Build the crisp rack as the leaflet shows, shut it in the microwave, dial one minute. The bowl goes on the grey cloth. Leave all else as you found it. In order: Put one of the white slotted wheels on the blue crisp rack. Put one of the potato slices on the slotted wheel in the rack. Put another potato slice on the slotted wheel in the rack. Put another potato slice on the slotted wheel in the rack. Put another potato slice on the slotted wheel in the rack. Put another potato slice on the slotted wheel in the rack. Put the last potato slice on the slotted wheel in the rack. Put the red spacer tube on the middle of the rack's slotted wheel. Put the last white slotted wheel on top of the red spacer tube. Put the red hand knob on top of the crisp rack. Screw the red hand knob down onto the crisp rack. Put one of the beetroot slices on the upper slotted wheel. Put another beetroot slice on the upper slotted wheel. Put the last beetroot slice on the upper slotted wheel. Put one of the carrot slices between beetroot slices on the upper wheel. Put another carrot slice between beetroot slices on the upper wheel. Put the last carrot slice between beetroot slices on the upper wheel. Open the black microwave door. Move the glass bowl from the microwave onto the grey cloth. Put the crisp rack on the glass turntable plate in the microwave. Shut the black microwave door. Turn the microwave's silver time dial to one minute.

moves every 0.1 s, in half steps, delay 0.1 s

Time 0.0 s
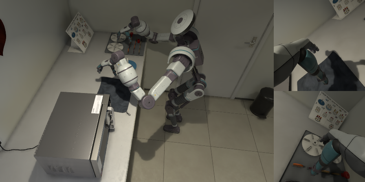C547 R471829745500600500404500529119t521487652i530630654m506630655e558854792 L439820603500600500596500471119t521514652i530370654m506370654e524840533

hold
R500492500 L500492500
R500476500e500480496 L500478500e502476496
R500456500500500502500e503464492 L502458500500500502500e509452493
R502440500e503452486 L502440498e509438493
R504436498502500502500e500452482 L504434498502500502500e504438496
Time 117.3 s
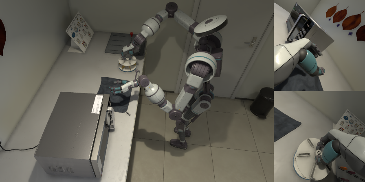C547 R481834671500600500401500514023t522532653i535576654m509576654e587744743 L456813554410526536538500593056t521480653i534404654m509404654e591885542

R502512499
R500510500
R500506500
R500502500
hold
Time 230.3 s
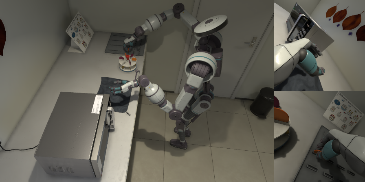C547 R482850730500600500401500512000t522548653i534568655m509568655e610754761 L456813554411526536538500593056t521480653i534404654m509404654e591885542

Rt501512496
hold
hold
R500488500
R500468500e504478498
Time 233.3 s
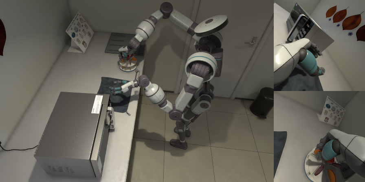C547 R472827659500600500423500564000t522548653i534567655m509567655e570732718 L456813554410526536538500593056t521480653i534404654m509404654e591885542

R500506500
R502510499500498500500
R502514499
R500512500500498500500
R500512500
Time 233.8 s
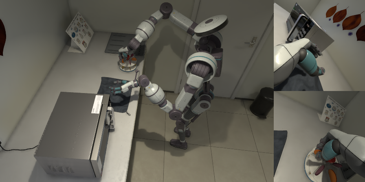C547 R472829659500600500423500563000t522548653i534567655m509567655e569733718 L456813554411526536538500593056t521480653i534404654m509404654e591885542

R500512500
R500512500
R498510501
R500508500
R500504500
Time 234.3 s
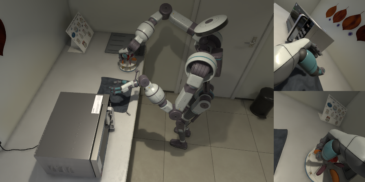C547 R472832659500600500422500563000t522548653i534567655m509567655e569735718 L456813554410526536538500593056t521480653i534404654m509404654e591885542

hold
hold
Rt501511497m500494497
Rt501505499i499497499m500497499
Rt500499500i500501500m499500500
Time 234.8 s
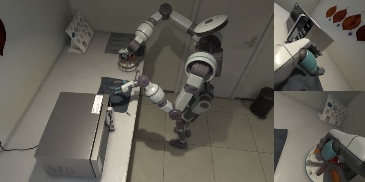C547 R472833659500600500422500563000t521548653i534567655m509567655e569735718 L456813554410526536538500593056t521480653i534404654m509404654e591885542

Rm500501500
Ri500501500m500501500
Rt500500499i500501500m500501500
Rt500498500i500502500m500502500
Rt500494500i500507500m500507500
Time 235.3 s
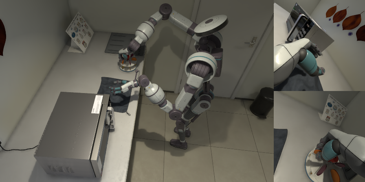C547 R472833659500600500422500563003t521546653i534569655m509569655e569735718 L456813554410526536538500593056t521480653i534404654m509404654e591885542

Rt500491500i500509500m500509499
Rt500490500i500510500m500511500
Rt500491500i500509500m500509500
Rt500495500
hold
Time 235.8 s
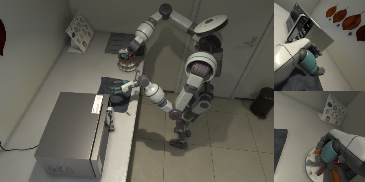C547 R472833659500600500422500563025t521535653i534580655m509581655e569735718 L456813554410526536538500593056t521480653i534404654m509404654e591885542

hold
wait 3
R500486500e504486498
R500466500e509476500
R503438505499500503500e520464508
R511418512e532456517
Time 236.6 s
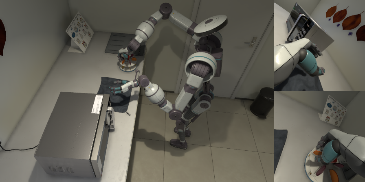C547 R472828659500600500422500563030t521533653i534584655m509584655e570731719 L456813554410526536538500593056t521480653i534404654m509404654e591885542

R529420537497506511500e552456543
R550436564494512519500e574464572
R564456586491516525500e589480591
R567464593491516525500e597488594
R570474594491516525500e600500592
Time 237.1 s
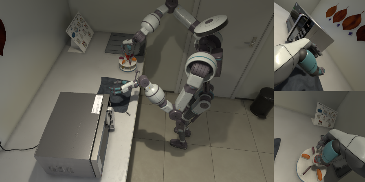C547 R482811672484599496429492570030t521533653i534584655m509584655e589723736 L456813554411526537538500593056t521480653i534404654m509404654e592885542

R571482592492516527500e603510588
R570492590492516527500e604524585
R569494592493516526500e605532580
R570496594493516526500e610540576
R570496594491516525500e616544570
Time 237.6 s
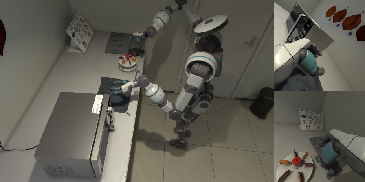C547 R499807696460591493442481580030t521533653i534584655m509584655e617730758 L456813554411526537538500593056t521480653i534404654m509404654e592885542

R567496593491514525500e619550562
R564498586492514524500e614552553
R552500568494512519500e589548537
R534500548496508514500e565542525
R516500526499506507500e536532517
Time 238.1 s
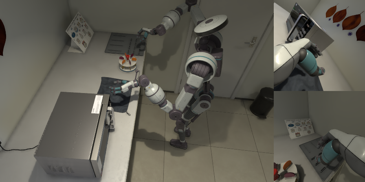C547 R513805716442581492456477587030t521533653i534584655m509584655e640740769 L456813554411526537538500593056t521480653i534404654m509404654e592885542

R505502509
hold
hold
hold
B497503503
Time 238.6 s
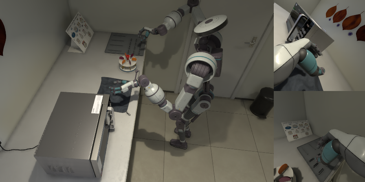C547 R515805719440579494459476588030t521533653i534584655m509584655e644744771 L456813554411526536538500593056t521480653i534404654m509404654e591885542

B490509510
B481516519
B472523527
B466529533
B462532537
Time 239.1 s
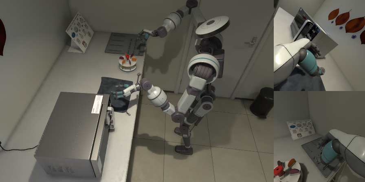C547 R513806702440580490453476585030t521533653i534584655m509584655e639744758 L464813534408526531532500595056t521480653i534404654m509404654e602885526

B461532538
B462531536
B467527532
B474522526
B482515518
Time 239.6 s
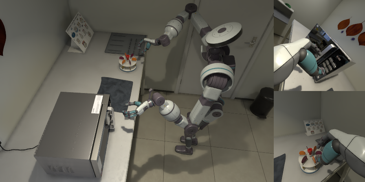C547 R515805661442580483443475579030t521533653i534584655m509584655e632744735 L488813488405526519520500598056t521480653i534404654m509404654e624885500

B492507508
B499503503
B501503502
B501507504
B500512506
